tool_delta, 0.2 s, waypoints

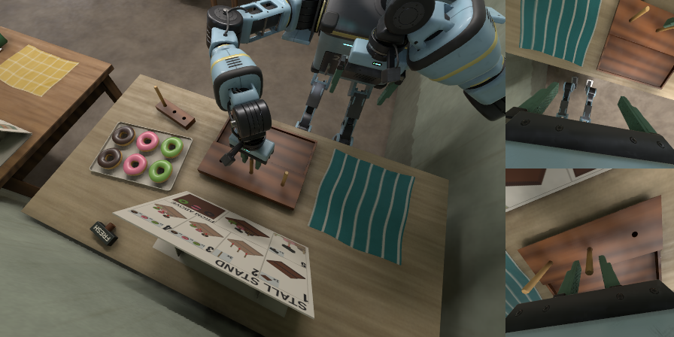R 0 608 305, 0 100 0, -87 0 49, 34. L 265 435 413, 0 100 0, -94 0 34, 110. Base. Camera 1509, 0 91 42, 100 0 0

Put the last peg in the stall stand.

R499500468500500500500 L500500500
